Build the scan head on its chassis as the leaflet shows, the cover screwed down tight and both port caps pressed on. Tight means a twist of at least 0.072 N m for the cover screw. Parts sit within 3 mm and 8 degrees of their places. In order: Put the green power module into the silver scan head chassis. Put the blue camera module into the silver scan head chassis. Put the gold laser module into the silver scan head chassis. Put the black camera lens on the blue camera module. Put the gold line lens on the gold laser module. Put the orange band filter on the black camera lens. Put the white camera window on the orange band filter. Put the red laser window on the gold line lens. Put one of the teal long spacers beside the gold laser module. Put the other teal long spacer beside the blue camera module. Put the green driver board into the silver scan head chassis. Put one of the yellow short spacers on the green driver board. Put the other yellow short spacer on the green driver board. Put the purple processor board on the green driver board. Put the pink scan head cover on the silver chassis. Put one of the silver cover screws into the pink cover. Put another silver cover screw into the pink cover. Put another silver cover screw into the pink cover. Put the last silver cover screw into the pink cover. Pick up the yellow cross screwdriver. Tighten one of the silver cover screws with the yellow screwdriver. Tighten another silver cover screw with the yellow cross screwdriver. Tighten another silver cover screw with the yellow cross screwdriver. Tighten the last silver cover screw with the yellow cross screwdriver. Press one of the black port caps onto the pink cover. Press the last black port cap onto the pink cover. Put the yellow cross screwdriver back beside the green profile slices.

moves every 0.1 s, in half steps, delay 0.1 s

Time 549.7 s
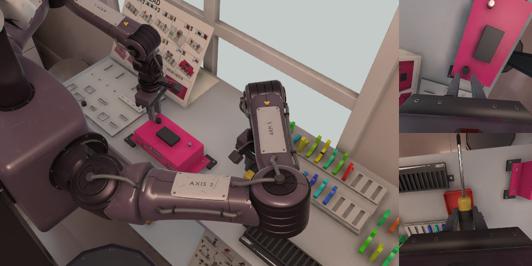C550 R536725398500600500427500568030e529638327 L462735461501600500452500412024e400639488

L384500555500498500500
L375504560500496500500e372500511
L375504562
L374504561501498502500
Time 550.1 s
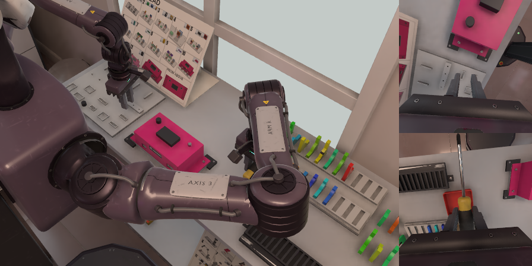C550 R535725399500600500427500568030e529638327 L437735474501600500454500411026e374638493

L374504561501498502500
L375508560
L381524557499496503500
L391542551
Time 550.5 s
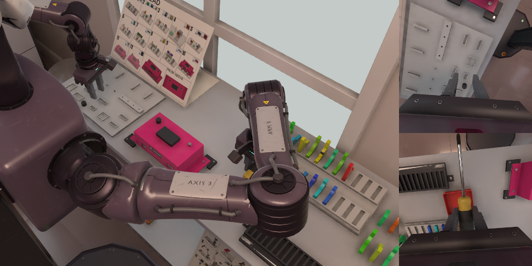C550 R535725398500600500427500568030e529638327 L409737487501600500455500411032e343643486

L422558537
L454564520
L481548508
L496528500
